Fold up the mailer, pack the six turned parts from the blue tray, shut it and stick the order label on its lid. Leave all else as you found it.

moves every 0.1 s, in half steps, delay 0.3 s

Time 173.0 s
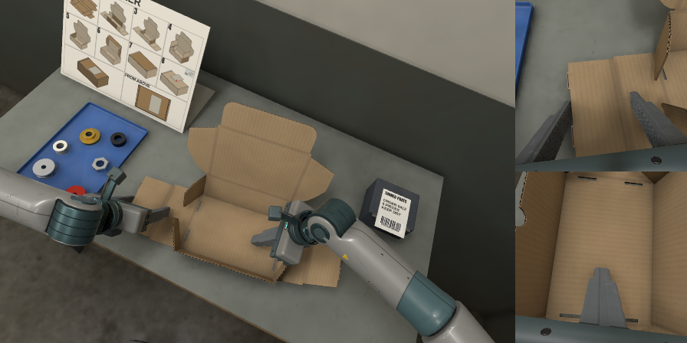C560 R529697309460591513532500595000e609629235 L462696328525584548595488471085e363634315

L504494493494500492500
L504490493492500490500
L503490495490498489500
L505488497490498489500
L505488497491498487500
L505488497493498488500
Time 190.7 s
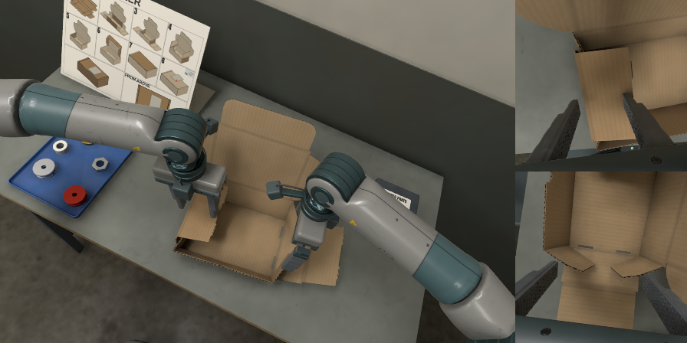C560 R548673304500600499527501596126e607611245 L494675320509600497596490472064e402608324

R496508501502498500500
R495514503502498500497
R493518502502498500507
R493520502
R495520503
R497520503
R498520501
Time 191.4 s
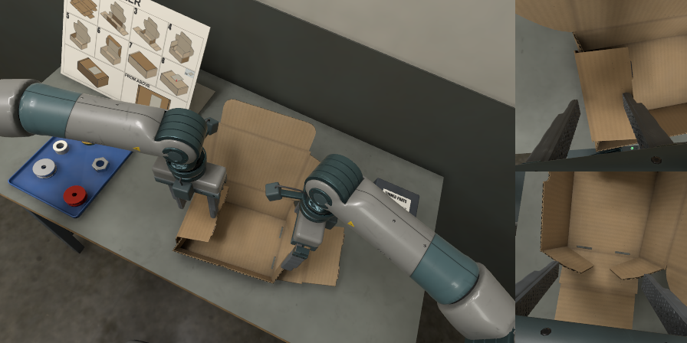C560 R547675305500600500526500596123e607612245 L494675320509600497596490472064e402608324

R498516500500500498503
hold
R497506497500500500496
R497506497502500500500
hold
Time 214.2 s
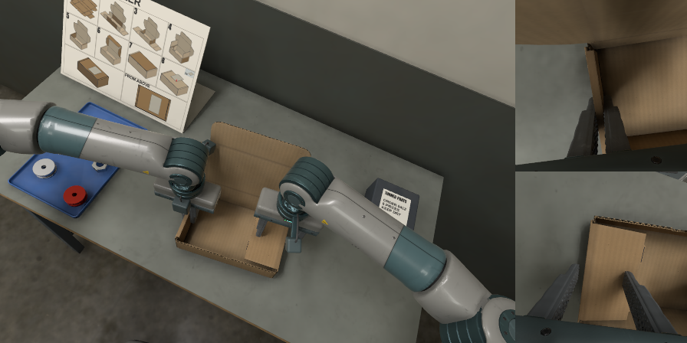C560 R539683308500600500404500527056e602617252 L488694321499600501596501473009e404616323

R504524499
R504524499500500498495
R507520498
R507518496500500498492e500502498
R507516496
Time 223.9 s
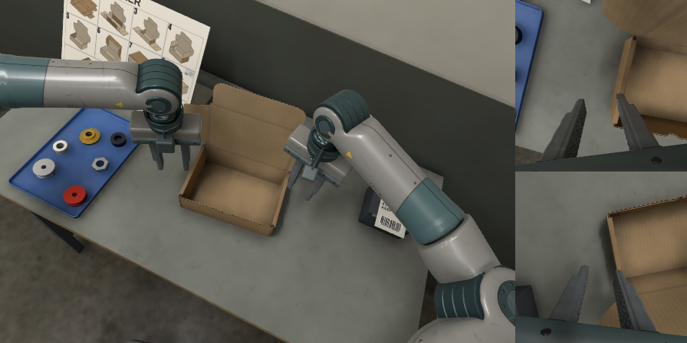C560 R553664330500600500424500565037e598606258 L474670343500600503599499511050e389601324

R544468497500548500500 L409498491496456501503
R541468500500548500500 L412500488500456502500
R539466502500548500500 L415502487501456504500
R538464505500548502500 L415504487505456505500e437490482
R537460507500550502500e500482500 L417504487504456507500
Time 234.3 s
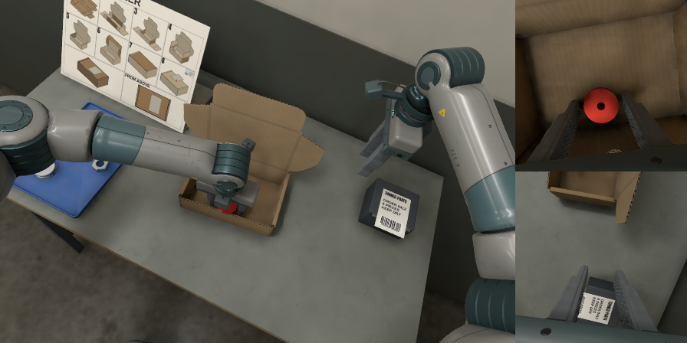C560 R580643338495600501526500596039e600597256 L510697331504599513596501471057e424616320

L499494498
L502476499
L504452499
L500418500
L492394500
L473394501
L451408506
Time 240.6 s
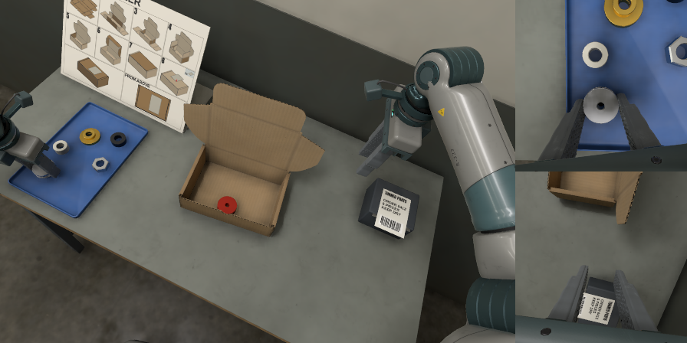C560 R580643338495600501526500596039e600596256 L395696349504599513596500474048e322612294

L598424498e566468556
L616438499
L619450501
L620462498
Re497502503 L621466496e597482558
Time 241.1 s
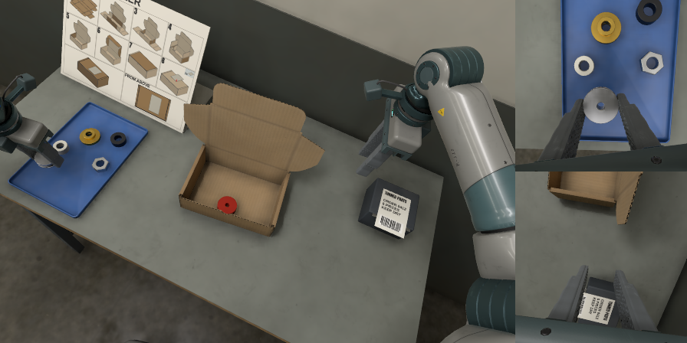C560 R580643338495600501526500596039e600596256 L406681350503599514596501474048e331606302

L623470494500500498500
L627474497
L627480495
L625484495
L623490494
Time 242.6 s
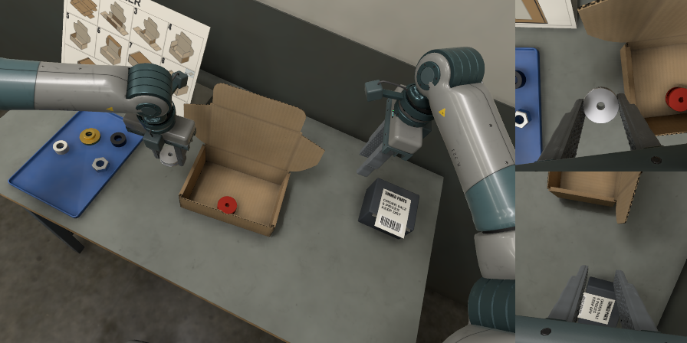C560 R580643338495600501526500596039e600596255 L479673350503599513596501474048e396603324

L583554496
L550582496
L525602498
L509600498
L500586498
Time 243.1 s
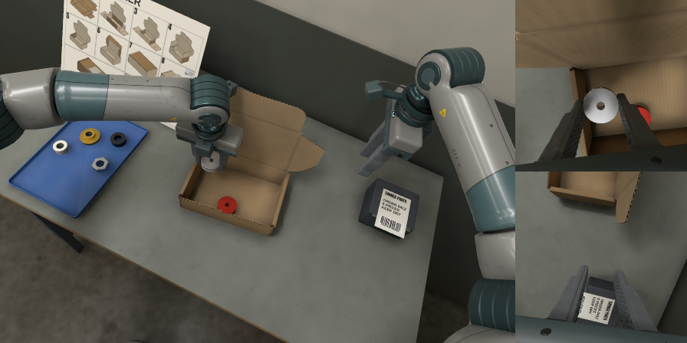C560 R581643338495600501526500596039e600596255 L501678350503599513596501474048e417608322

L497562495
L497542495
L497522497
hold
hold
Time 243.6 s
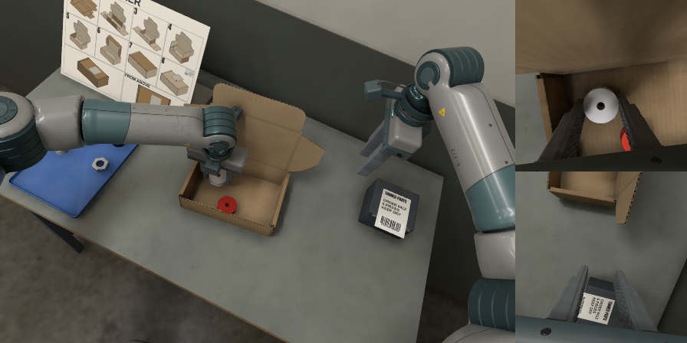C560 R580643338495600501526500596039e600596255 L503696350503599514596501474048e419617321

hold
L496502499500500500514
L496502499500500502508
L498502500
hold
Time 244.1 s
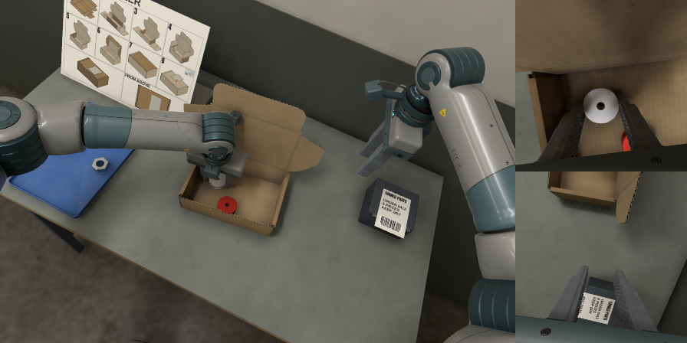C560 R580643338495600501526500596039e600596255 L503698350504599514596500474048e419618321

hold
hold
L498490500
L498470500
L498438500
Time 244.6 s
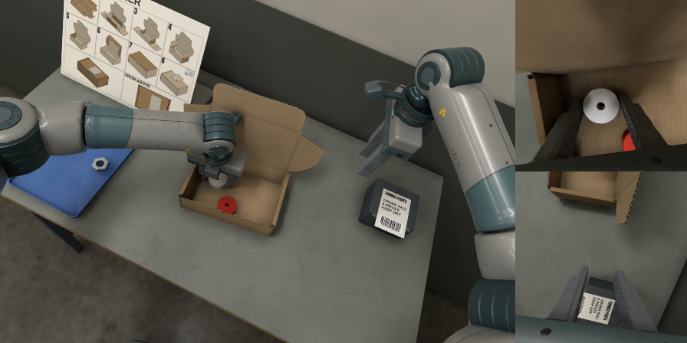C560 R580643338495600501526500596039e600596255 L503698350503599513596501473056e419618320

L496404501
L485388500
L471392501
L443414504
L410438512500502500500
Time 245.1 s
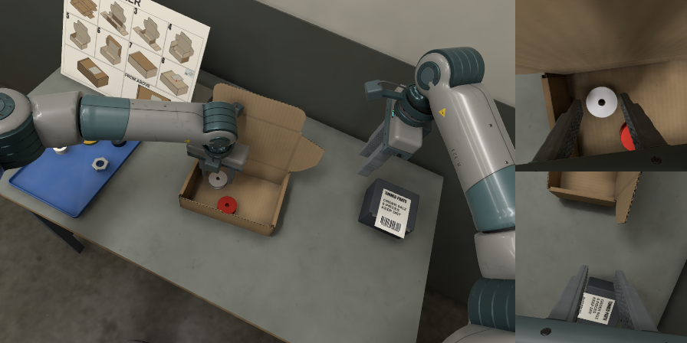C560 R580643338495600501526500596039e600596255 L503686350503599514596501474056e418611321

L388462517500504500497
L377478522500506500507
L375490520498506500504
L376496516498508500500
L377498514498508501506
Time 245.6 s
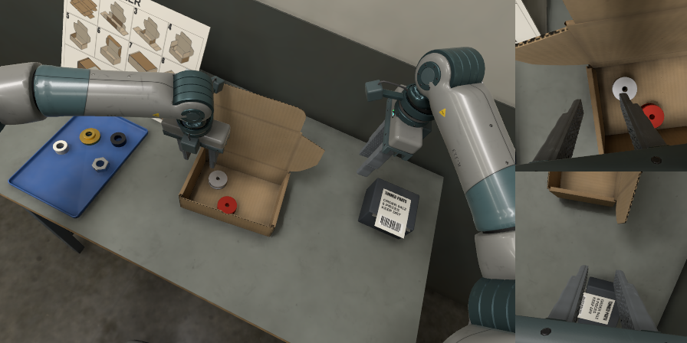C560 R580643338495600501526500596039e600596255 L487674353504599514596501472053e401604324

L377498512500508502500
L377500514500506502500
L379502515500506500500
L376504516500506500500
Re494502509 L376504516500506500500e400498472
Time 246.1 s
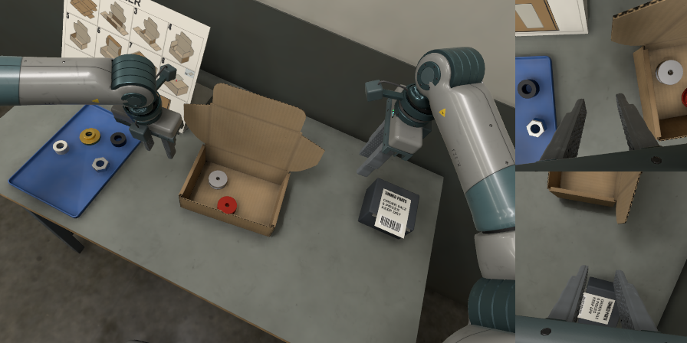C560 R580643338495600501526500596039e600596255 L463674356504599513594501467045e379604323

L374504517500506500503
L374506516500506500500
L374510516500506502496
L375514514500506502500
L378518516500506502500
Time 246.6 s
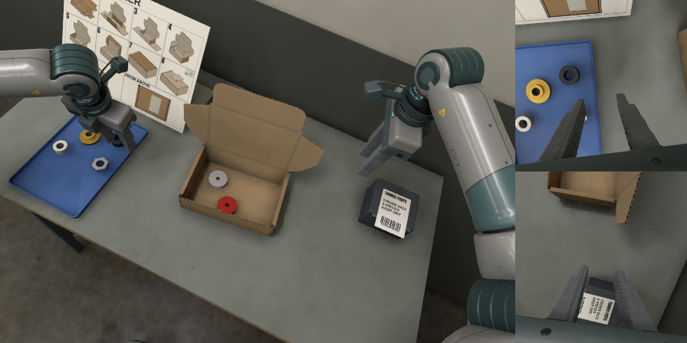C560 R580643338495600501526500596039e600596255 L439675360505599513593500463048e357604317

L380520519500506500500
L384526520500506500500
L386536518
L399542516500504500500
L417542510
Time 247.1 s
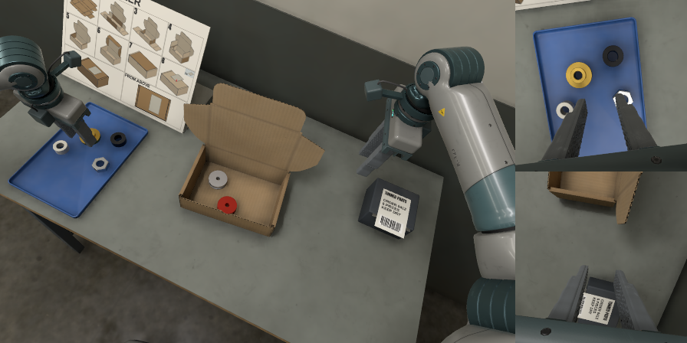C560 R580643338495600501526500596039e600596255 L415679363505599513591500459043e340606308

L441534504
L467520502
hold
hold
hold
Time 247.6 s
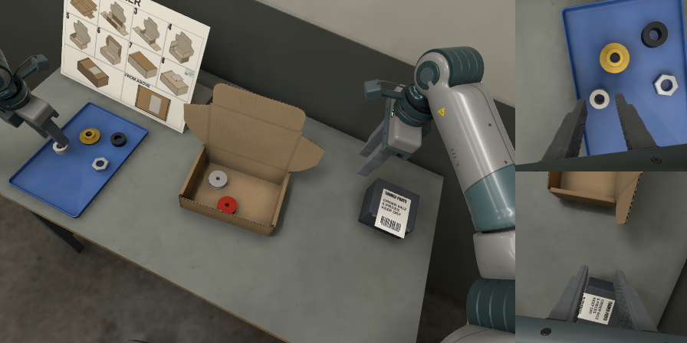C560 R580643338495600501526500596039e600596255 L400686365506599513590500457043e331610302

hold
L499518498
L499538498e511512507
L500554498
L502556500500502500500
L502542500
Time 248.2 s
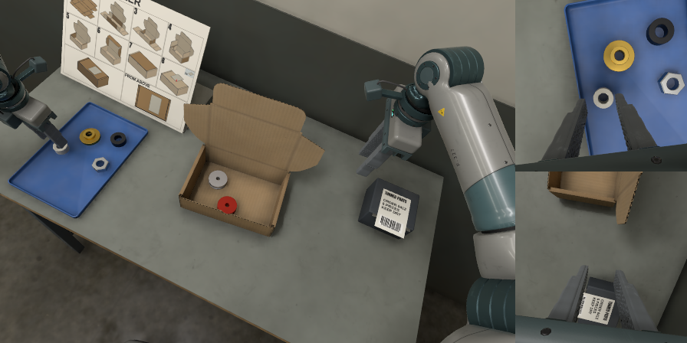C560 R580643338495600501526500596039e600596255 L399689365505599512591500458043e331611302

hold
hold
L500500498500500500483
hold
hold
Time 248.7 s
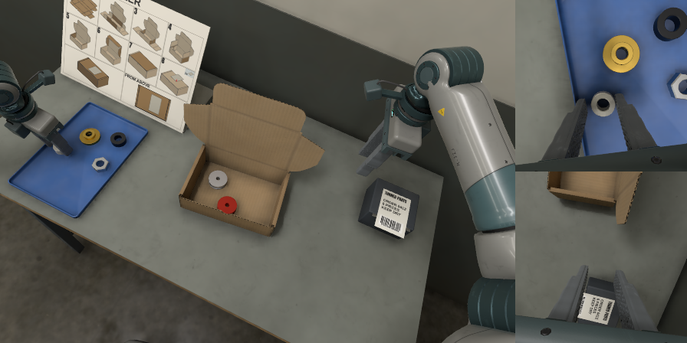C560 R580643338495600501526500596039e600595255 L400697366506599512590500457043e332614303

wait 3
L499498498500500498490
hold
hold
L500498498
hold
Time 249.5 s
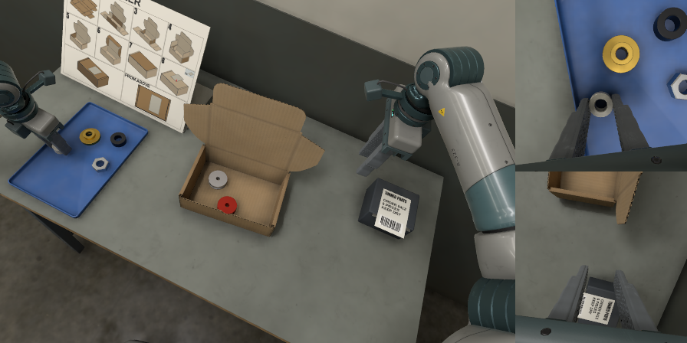C560 R580643338495600501526500596039e600595255 L400697366506599512590500457032e332614302

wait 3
L501476496502500500500
L505454495
L522432495
L543422492
L575424488
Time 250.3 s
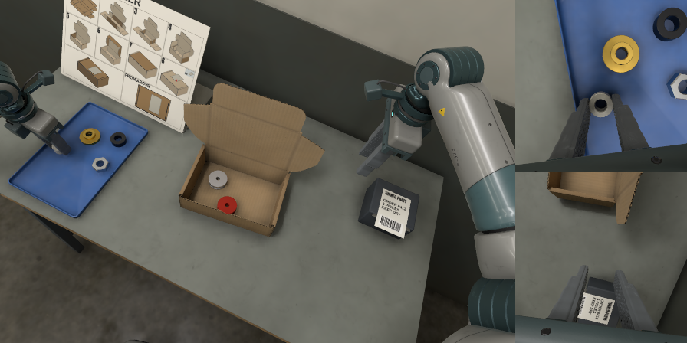C560 R580643338495600501526500596039e600595255 L400695366506599513590500457032e332613302

L601432484
L615444480500502502500
L618454474e582476550
L619462470
L618470468500502500500
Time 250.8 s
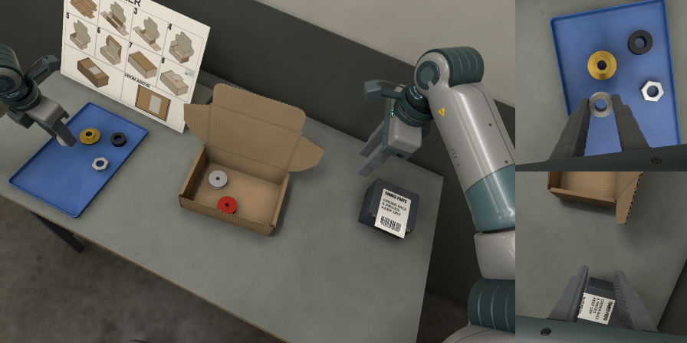C560 R580643338495600501526500596039e600595255 L412682364506599513590500457032e339607308

L619474470
L620476473500502498500
L622480473500502498500
L620484473
L618488472
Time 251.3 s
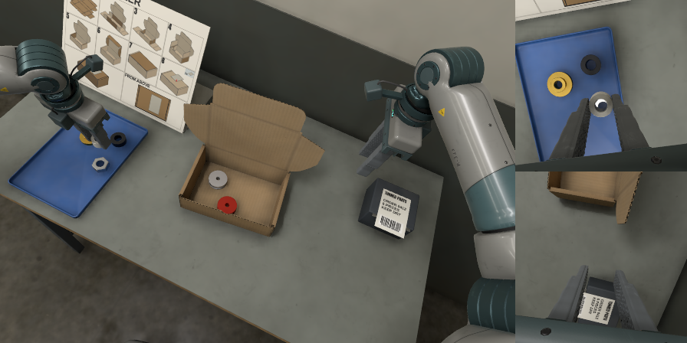C560 R580643338495600501526500596039e600596255 L435675359505599513590501456032e356604316

L618492474500502498500
L620494475
L620496475
L620498473500502500500e620496514
L621500471
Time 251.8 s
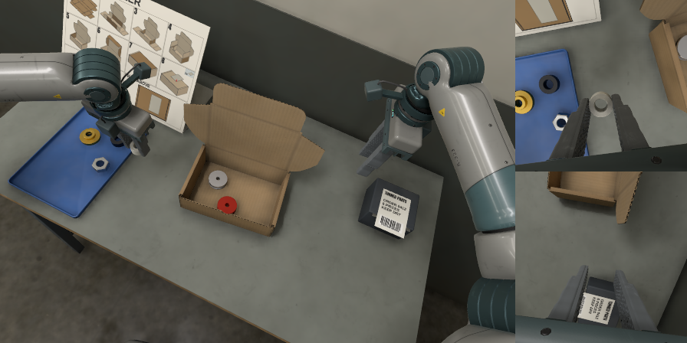C560 R580643338495600501526500596039e600596255 L459673355506599513589500455032e376603322

L620502467
L620502465500502498500
L620500465
L624500466
L628502467502502499500
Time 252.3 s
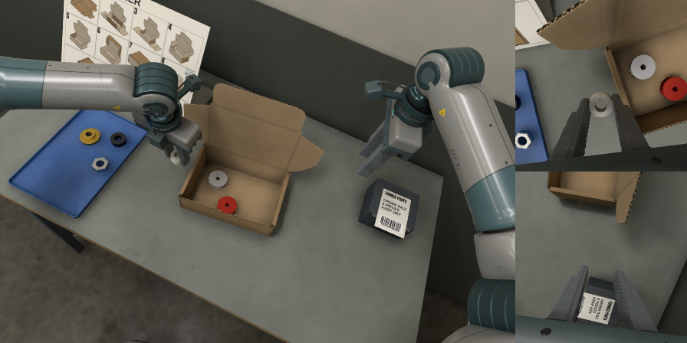C560 R580643338495600501526500596039e600596255 L483673349506599512589501454032e398603324

L630510469
L612526475
L587548481
L552576491
L525600498
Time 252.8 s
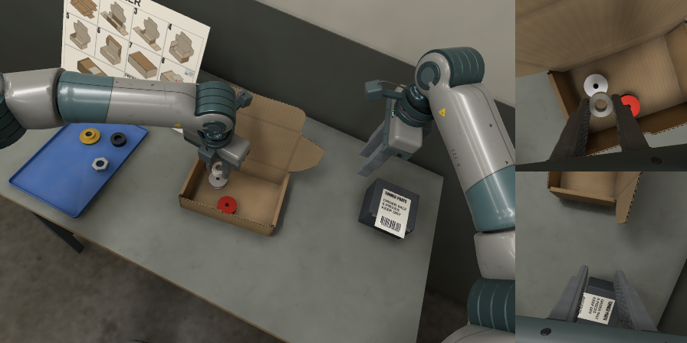C560 R580643338495600501526500596039e600596255 L509674344506599512588501453032e423604321

L506600500
L500588500
L499564498
L497544497
L497524495
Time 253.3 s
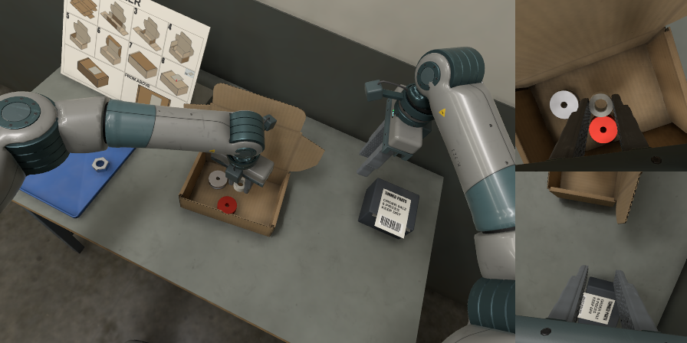C560 R580643338495600501526500596039e600596255 L518690342506599513588501453032e430614318

hold
hold
hold
L499502498498500501514
L498498500498500501508
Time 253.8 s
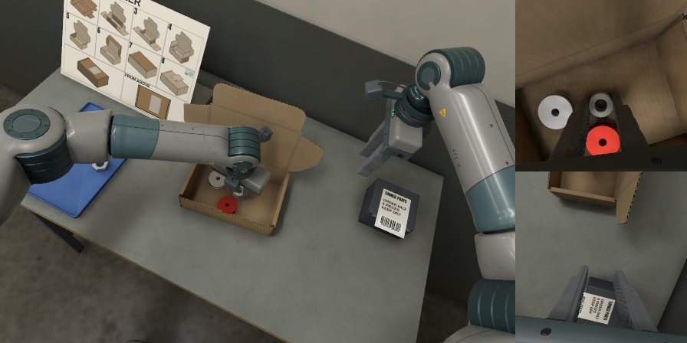C560 R580643338495600501526500596039e600596255 L518697342507599513588500453032e430617318

L498496500
L498486500
L497470497
L497448497
L492418498
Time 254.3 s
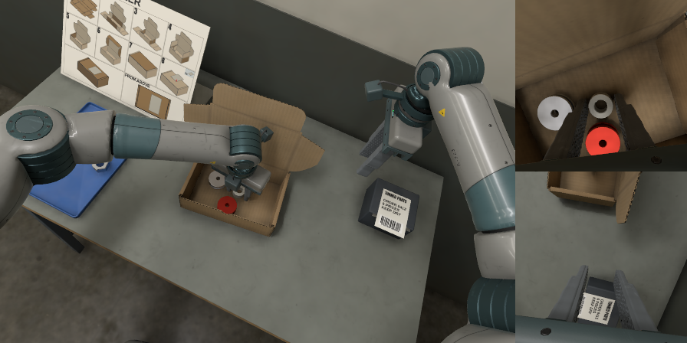C560 R580643338495600501526500596039e600596255 L518697342506599512588501453040e431617317

L488396499498500500500
L474392504
L458404512498498500500
L429428521500496500500
L401450533
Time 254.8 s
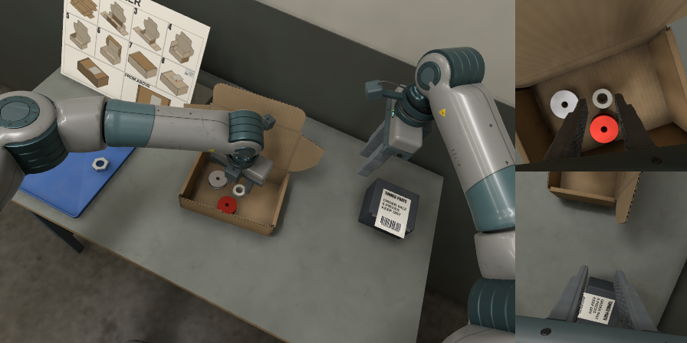C560 R580643338495600501526500596039e600596255 L516682343506599512588500453040e428608319

L385472539500494500500
L380486542500492500504
L380494544498492501500
L378498543498492501500
L378500543500492502497
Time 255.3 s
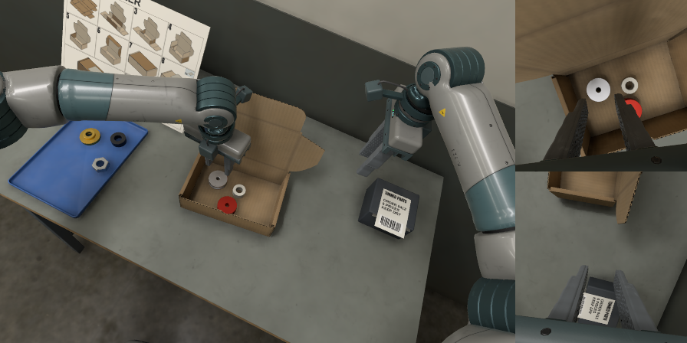C560 R580643338495600501526500596039e600596255 L499673349506599513590500456044e411603323

L376502543500490500500
L378502541500490500500
L379498537500492500500
L381498536500492500500
L381498536500492502500
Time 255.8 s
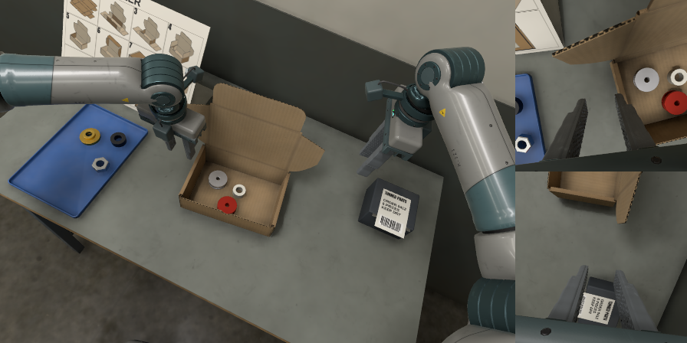C560 R580643338495600501526500596039e600596255 L475673358505599512592500461041e390603324

L377502537500492502500
L373506536500494502500
L371512535500494500500
L374516534500494500500
L376518534500492500500
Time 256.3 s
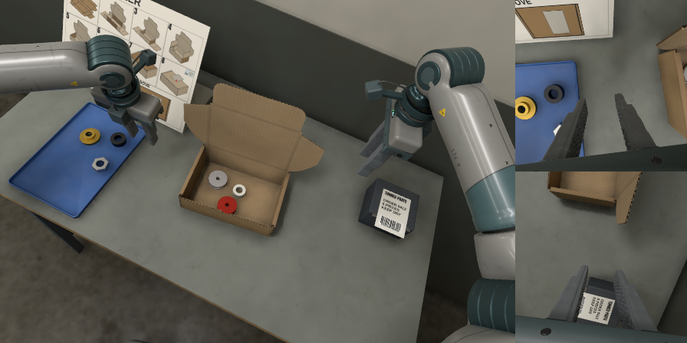C560 R580643338495600501526500596039e600596255 L452673365504599512594500466041e371603321

L380522533
L386532535500494500500
L395542533500494500500
L410544529
L429542521
